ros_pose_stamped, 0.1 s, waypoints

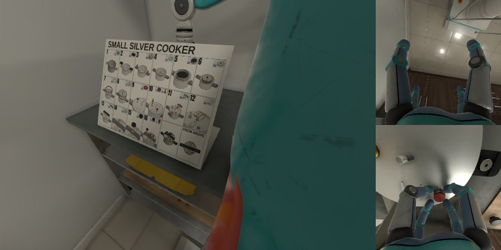R 387 -516 131, 0 0 -100, -83 56 0, 30, tips 0 -22 123, 22 0 123, 0 22 123, -22 0 123. L 301 298 155, 0 0 -100, -50 -87 0, 126, tips 0 73 123, 73 0 123, 0 -73 123, -73 0 123. Base. Head -60 38. Camera 119 -75 296, 39 -68 -62, -87 -50 0
right_pose: {position: {x: 0.3869, y: -0.5158, z: 0.1311}, orientation: {x: 0.472, y: -0.882, z: 0.001, w: 0.002}}
right_gripper: {position: 0.0298}
right_thumb: {thumb_x: 0.0000, thumb_y: -0.0215, thumb_z: 0.1228}
right_index: {index_x: 0.0221, index_y: 0.0000, index_z: 0.1231}
right_middle: {middle_x: 0.0000, middle_y: 0.0217, middle_z: 0.1234}
right_ring: {ring_x: -0.0222, ring_y: 0.0000, ring_z: 0.1228}
left_pose: {position: {x: 0.3013, y: 0.2979, z: 0.1548}, orientation: {x: -0.966, y: 0.258, z: 0.000, w: 0.001}}
left_gripper: {position: 0.1261}
left_thumb: {thumb_x: 0.0000, thumb_y: 0.0727, thumb_z: 0.1231}
left_index: {index_x: 0.0728, index_y: 0.0000, index_z: 0.1231}
left_middle: {middle_x: 0.0000, middle_y: -0.0728, middle_z: 0.1231}
left_ring: {ring_x: -0.0728, ring_y: 0.0000, ring_z: 0.1231}
base: {forward: 0.0000, left: 0.0000, turn_left: 0.000}
head: {pan: -1.046, tilt: 0.662}

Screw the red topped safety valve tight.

right_pose: {position: {x: 0.3873, y: -0.5159, z: 0.1311}, orientation: {x: 0.471, y: -0.882, z: 0.001, w: 0.002}}
right_gripper: {position: 0.0240}
right_thumb: {thumb_x: 0.0000, thumb_y: -0.0192, thumb_z: 0.1228}
right_index: {index_x: 0.0187, index_y: 0.0000, index_z: 0.1230}
right_middle: {middle_x: 0.0000, middle_y: 0.0183, middle_z: 0.1233}
right_ring: {ring_x: -0.0195, ring_y: 0.0000, ring_z: 0.1228}
left_pose: {position: {x: 0.3020, y: 0.2979, z: 0.1547}, orientation: {x: -0.966, y: 0.258, z: -0.001, w: 0.001}}
base: {forward: 0.0007, left: 0.0000, turn_left: 0.000}
head: {pan: -1.044, tilt: 0.663}
